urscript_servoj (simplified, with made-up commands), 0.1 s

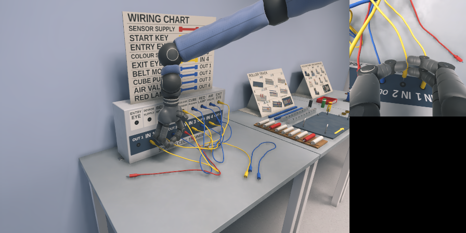R joints 78 40 -104 90 -67 -13 59, 786 -268 76, 5 -2 -100, 17 99 -1, 0, tips 0 -13 158, 15 7 160, -15 10 161. Torso joints 847. Base. Camera 294 329 493, 58 -74 -36, -79 -61 -1
servoj([1.3573, 0.6925, -1.8076, 1.5700, -1.1757, -0.2192, 1.0346])
rq_move(255)
set_thumb([0.000, -0.013, 0.158])
set_index([0.015, 0.007, 0.160])
set_middle([-0.015, 0.010, 0.161])
set_torso([0.847])
set_base([0.000, 0.000, 0.0000])

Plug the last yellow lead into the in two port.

servoj([1.3587, 0.6891, -1.8072, 1.5575, -1.1748, -0.2121, 1.0177])
set_thumb([0.000, -0.010, 0.157])
set_index([0.015, 0.005, 0.158])
set_middle([-0.015, 0.006, 0.159])
set_base([0.000, 0.000, 0.0001])
